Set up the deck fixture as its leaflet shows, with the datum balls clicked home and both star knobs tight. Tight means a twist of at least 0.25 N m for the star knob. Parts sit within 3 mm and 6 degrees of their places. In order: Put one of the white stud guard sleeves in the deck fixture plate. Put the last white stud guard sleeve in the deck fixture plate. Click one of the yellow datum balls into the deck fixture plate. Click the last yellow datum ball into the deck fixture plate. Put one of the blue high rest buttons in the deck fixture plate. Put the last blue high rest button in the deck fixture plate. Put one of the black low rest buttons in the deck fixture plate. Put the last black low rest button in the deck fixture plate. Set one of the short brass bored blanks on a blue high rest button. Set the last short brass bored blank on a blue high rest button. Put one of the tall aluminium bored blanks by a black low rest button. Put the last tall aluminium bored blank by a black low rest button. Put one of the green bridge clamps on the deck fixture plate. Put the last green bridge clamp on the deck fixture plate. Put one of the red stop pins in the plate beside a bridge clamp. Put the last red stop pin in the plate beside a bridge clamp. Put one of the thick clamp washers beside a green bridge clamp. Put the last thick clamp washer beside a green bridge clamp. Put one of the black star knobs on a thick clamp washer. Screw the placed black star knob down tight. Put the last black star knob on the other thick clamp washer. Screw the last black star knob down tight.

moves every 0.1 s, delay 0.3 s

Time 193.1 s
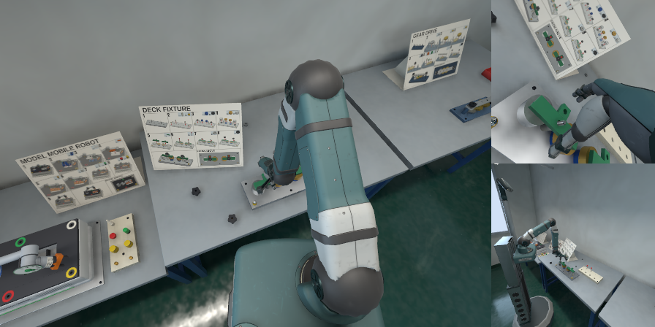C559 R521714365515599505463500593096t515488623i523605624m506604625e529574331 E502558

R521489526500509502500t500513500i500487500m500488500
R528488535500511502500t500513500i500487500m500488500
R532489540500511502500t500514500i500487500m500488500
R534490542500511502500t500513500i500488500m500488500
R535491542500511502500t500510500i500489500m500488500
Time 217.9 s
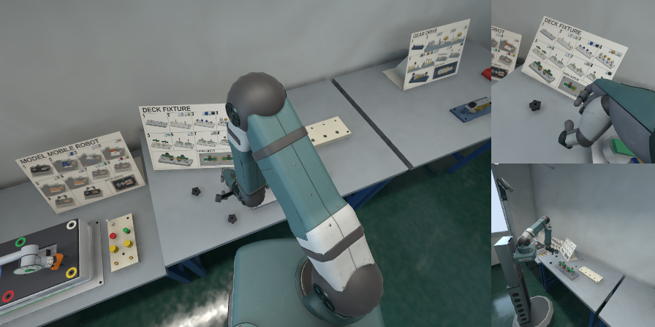C559 R475705347459591500491496599021t516522606i517572608m506544574e502571319 E502558

B500500448
R501500500 B500500439
B500500432
B500500427
B500500423
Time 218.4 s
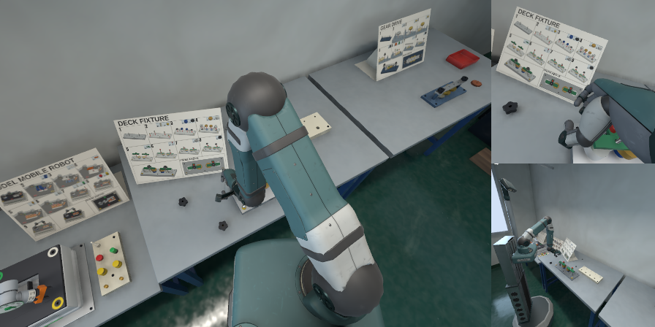C559 R475705347460591500491496599021t516522606i517572608m506544574e501571319 E502558

B500500422
B500500423
B500500426
B500500432
B500500439
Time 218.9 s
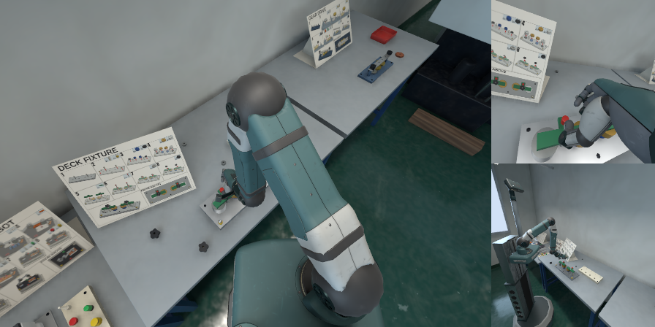C559 R476705347460591500491496599021t516522606i517572608m506544574e500571318 E502558

B500500448
B500500458
B500500469
B500500482
R500500500 B501500494
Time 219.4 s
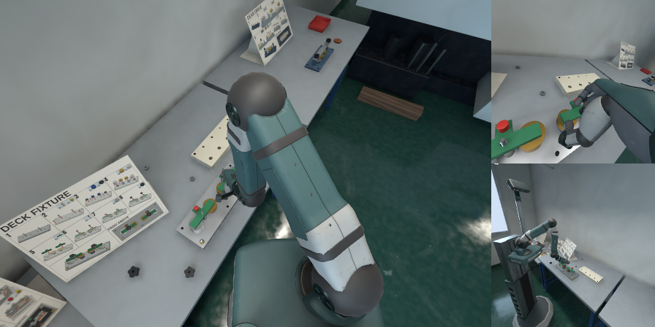C559 R475705347460591500491496599021t516522606i517572608m506544574e501571319 E502558

R499500499 B507500500
R499500500 B518500501
B529500500
B539500500
B548500500
